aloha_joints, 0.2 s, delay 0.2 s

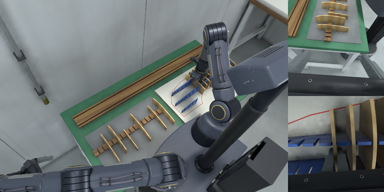R joints 8 43 -45 110 33 26 -63, 341 -442 50, 1 0 -100, -11 -99 0, 5. L joints 55 49 8 48 10 109 -142, 395 510 211, -9 -76 -64, -99 11 0, 110. Torso joints 507. Base. Camera -22 465 1191, 37 -42 -83, -69 -72 5
[0.952, 0.853, 0.137, 0.836, 0.176, 1.904, -2.481, 1.00, 0.136, 0.743, -0.783, 1.926, 0.580, 0.449, -1.097, 0.05, 0.507, 0.000, 0.000, 0.000]

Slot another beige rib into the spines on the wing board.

[0.951, 0.853, 0.137, 0.836, 0.176, 1.904, -2.480, 1.00, 0.148, 0.755, -0.768, 1.925, 0.587, 0.437, -1.101, 0.00, 0.507, 0.000, 0.000, 0.000]
